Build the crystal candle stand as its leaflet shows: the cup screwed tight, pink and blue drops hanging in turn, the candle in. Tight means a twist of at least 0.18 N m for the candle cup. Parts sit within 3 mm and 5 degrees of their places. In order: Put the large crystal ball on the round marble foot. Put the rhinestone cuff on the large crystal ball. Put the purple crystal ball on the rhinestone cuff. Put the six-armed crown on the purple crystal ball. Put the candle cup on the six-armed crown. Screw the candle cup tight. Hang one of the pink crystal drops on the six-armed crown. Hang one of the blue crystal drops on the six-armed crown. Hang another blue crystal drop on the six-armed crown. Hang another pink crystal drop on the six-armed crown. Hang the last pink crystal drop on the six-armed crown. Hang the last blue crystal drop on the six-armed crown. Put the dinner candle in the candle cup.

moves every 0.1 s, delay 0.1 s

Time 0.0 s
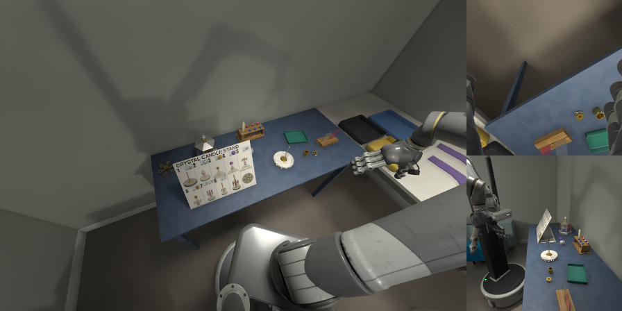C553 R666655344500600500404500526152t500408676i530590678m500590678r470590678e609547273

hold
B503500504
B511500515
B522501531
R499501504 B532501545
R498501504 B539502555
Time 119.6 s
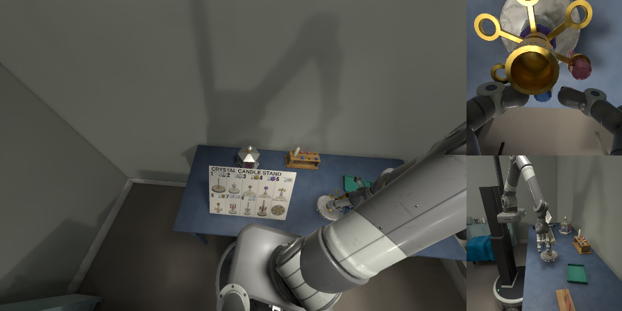C553 R638690311500600499599500490030t500472658i530607670m500525660r470606670e590538283

R500495500i500511491r500514490
R500487499i500507494r500510492
R500476501
R500464506r500502498
R499463518
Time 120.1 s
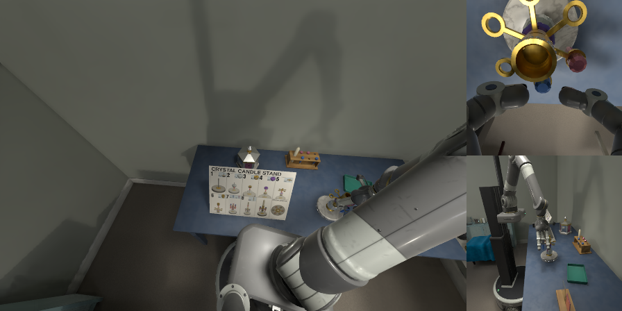C553 R638684312500600500599500490031t500472658i530623658m500526660r470623658e586535281

R499471534
R499483545
R500492548
R500500549
R498506551
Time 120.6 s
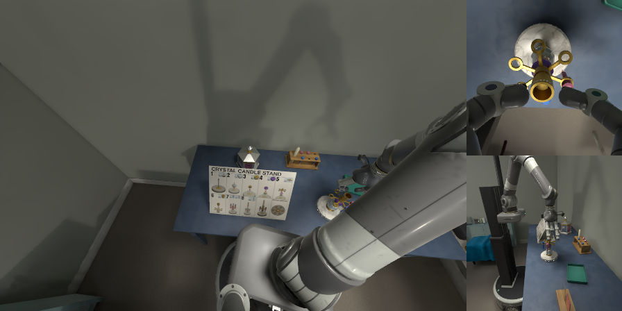C553 R637670330500600499599500490031t500472658i530624657m500526660r470624657e581534284

R497510552
R498513550e511519527
R499515548
R500516547
R500518547
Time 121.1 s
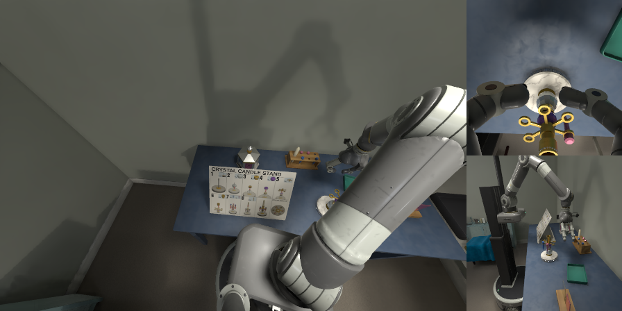C553 R637676358500600499599500490031t500472658i530624657m500526660r470624657e586544301

R500519546
R500520545
R500521545
R499521542
R499519534
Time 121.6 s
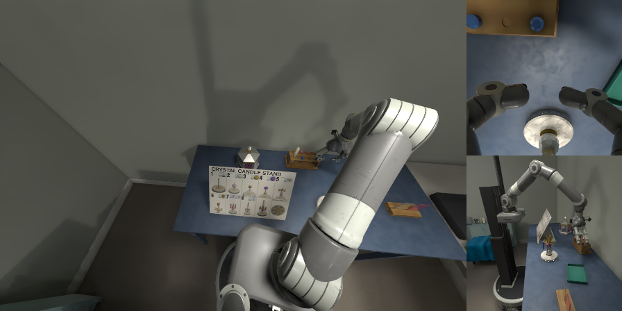C553 R636687384500600498599500490031t500472658i530624657m500526660r470624657e589562318

R499515524
R499512515
R499508508
R500503503
hold
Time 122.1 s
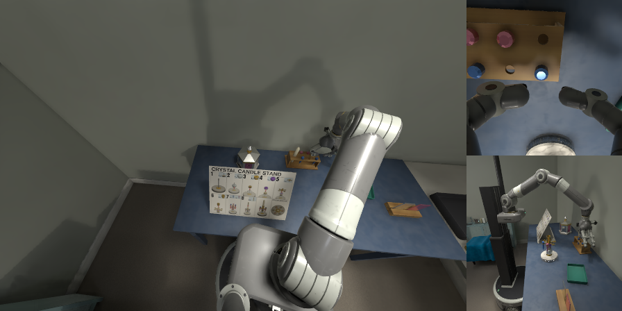C553 R636695396500600499599500490031t500472658i530624657m500526660r470624657e590573326

hold
hold
R500507500
R500514500
R499517500
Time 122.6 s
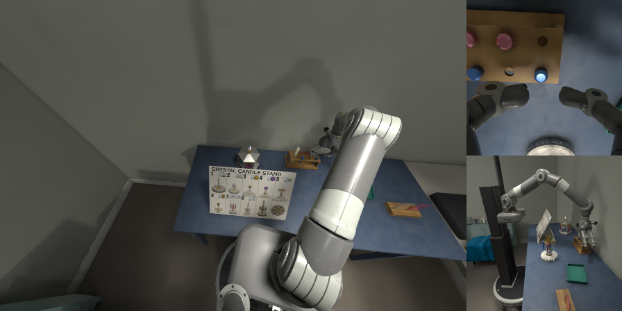C553 R636696397500600499599500490031t500472658i530624657m500526660r470624657e590574326

R499516501
R498514501
R499510501
R500505501
R500502500
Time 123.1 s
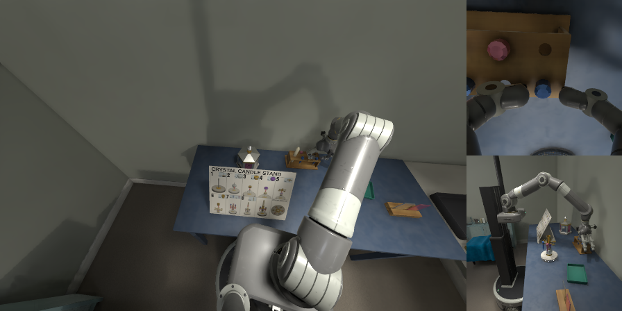C553 R635704397500600499599500490031t500472658i530624657m500526660r470624657e591579328

hold
hold
R499501501t500504500m500496500
R499503501t500505500m500495500
Rm500495500
R500501500t500504500m500495500
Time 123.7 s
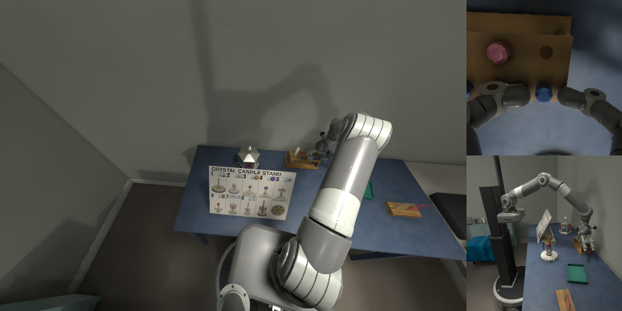C553 R635706397500600499599500490026t500474658i530624657m500523660r470624657e591580329

Rm500495500
Rt500503500m500495500
Rt500503500m500495500
R500500500t500499500m500499500
Rt500504497i500497502m500491495r500497503
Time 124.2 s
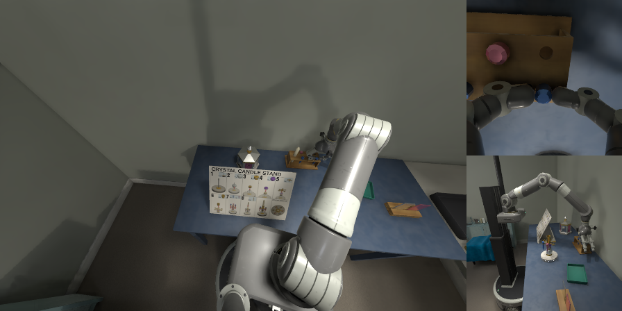C553 R635706397500600499599500490016t500478658i530624657m500518660r470624657e591580329

Rt500511494i500493506m500481489r500493506
Rt500516491i500492506m500475484r500493506
Ri500492506r500492506
Rt500516492i500492506m500475485r500492506
R499498500t500515493i500492505r500492506
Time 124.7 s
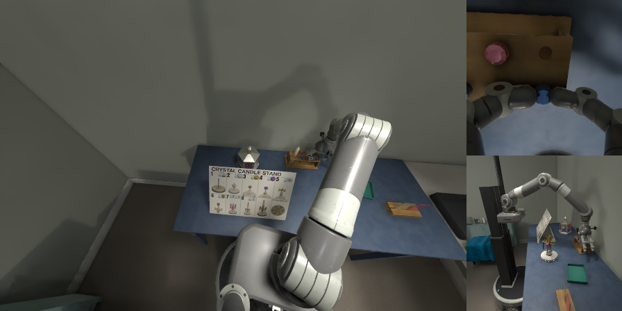C553 R635706397500600499599500490012t500480656i530616663m500516659r470617663e591580329

R499497500i500492505r500492505
R500496501i500492505m500474484r500492505
R500495501i500492505r500492505
R501487500i500492504r500492505
R501479500i500491504r500492504
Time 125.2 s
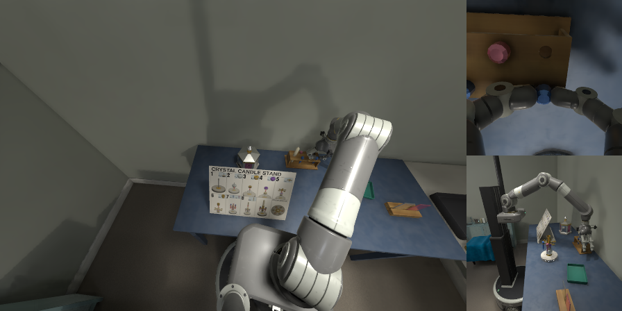C553 R635704398500600499599500490012t500481657i530605671m500516659r470606671e590579329

R501471499i500492504
R501467499
R501466497500501500500r500496502
R501467493500503500500e498480487
R503470478500507501500
